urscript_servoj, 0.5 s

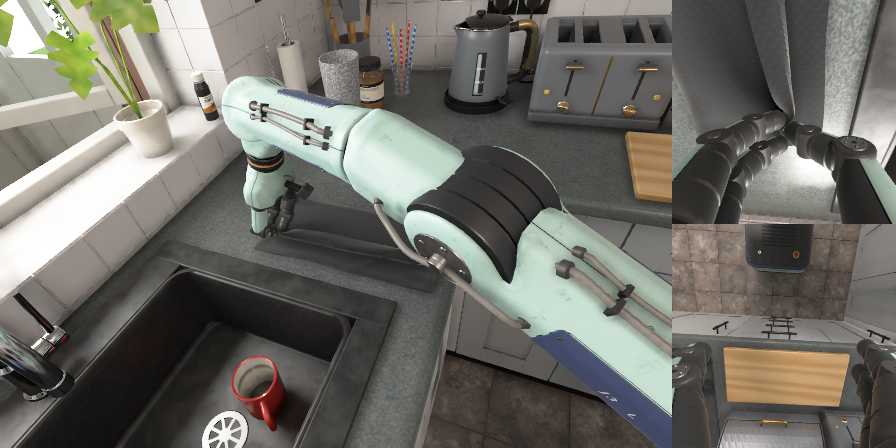R joints -45 41 -5 43 -67 140 -106, 528 65 1260, 0 0 -100, 0 100 0, 152, tips 0 -92 177, 15 90 178, -15 90 178. L joints 67 42 7 36 -38 82 -86, 360 962 954, 10 24 -96, -99 0 -11, 0, tips 0 11 177, 15 -8 178, -15 -6 179. Torso joints 449. Camera -76 560 1449, 64 38 -67, 40 -91 -13
servoj([-0.7822, 0.7151, -0.0801, 0.7520, -1.1625, 2.4444, -1.8438]) # right
rq_move(0) # right
set_thumb([0.000, -0.092, 0.177]) # right
set_index([0.015, 0.090, 0.178]) # right
set_middle([-0.015, 0.090, 0.178]) # right
servoj([1.1690, 0.7284, 0.1193, 0.6337, -0.6658, 1.4263, -1.4974]) # left
rq_move(255) # left
set_thumb([0.000, 0.011, 0.177]) # left
set_index([0.015, -0.008, 0.178]) # left
set_middle([-0.015, -0.006, 0.179]) # left
set_torso([0.449])

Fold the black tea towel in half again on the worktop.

servoj([1.1666, 0.7351, 0.1131, 0.6241, -0.6702, 1.4340, -1.4931]) # left
set_thumb([0.000, 0.009, 0.174]) # left
set_index([0.015, -0.009, 0.177]) # left
set_middle([-0.015, -0.006, 0.177]) # left
